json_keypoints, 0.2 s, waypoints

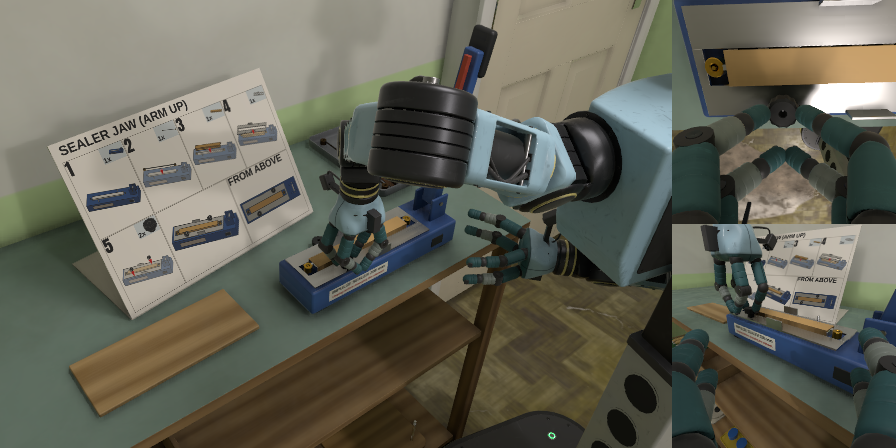R 205 196 93, 56 83 -1, 83 -56 1, 112, tips 19 -66 131, 19 66 131, -19 66 131, -19 -66 131. L 246 402 89, 0 1 -100, 22 -97 -1, 18, tips 19 16 131, 19 -18 131, -19 -5 127, -19 8 128. Base. Camera -430 750 757, 71 -33 -62, -39 -92 4
{"right": {"points": [138.2, 95.9, 94.4, 150.3, 232.3, 92.2, 259.7, 159.0, 93.0], "thumb": [18.6, -65.9, 131.1], "index": [18.6, 65.7, 131.2], "middle": [-18.6, 65.7, 131.2], "ring": [-18.6, -65.8, 131.2]}, "left": {"points": [246.1, 400.8, 209.2, 250.5, 383.0, 89.0, 241.9, 420.4, 89.3], "thumb": [18.8, 16.3, 130.5], "index": [18.6, -18.2, 131.0], "middle": [-18.6, -5.4, 127.3], "ring": [-18.6, 7.9, 127.5]}, "base": [0.0, 0.0, 0.000]}

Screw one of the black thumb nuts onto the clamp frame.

{"right": {"points": [138.4, 96.0, 94.3, 150.6, 232.3, 92.1, 260.0, 159.0, 93.1], "thumb": [18.6, -65.8, 131.2], "ring": [-18.6, -65.7, 131.2]}, "left": {"points": [245.2, 407.7, 208.2, 242.8, 397.1, 88.1, 246.3, 420.1, 88.3], "thumb": [18.3, 5.8, 127.0], "index": [19.6, 1.3, 123.5], "middle": [-18.6, 0.1, 124.8], "ring": [-18.6, 1.4, 125.0]}, "base": [-0.1, 0.1, 0.000]}
